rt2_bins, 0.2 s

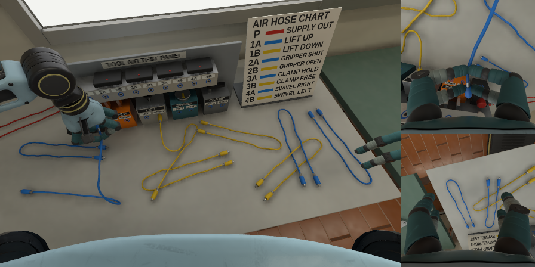R 302 -450 191, 0 0 -100, 0 100 0, 112, tips 19 -66 131, 19 66 131, -19 66 131, -19 -66 131. L 384 267 152, 1 2 -100, -45 89 1, 0, tips 19 6 108, 19 -7 107, -19 -11 107, -19 12 107. Base. Head 0 60. Camera 119 -1 615, 51 0 -86, 0 -100 0

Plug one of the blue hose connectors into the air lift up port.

0 128 128 128 128 128 128 0 128 128 128 128 128 128 128 128 128 128 128 128 146 104 100 129 123 113 255 128 128 128 128 128 128 128 128 128 128 128 128 128 128 128 128 128
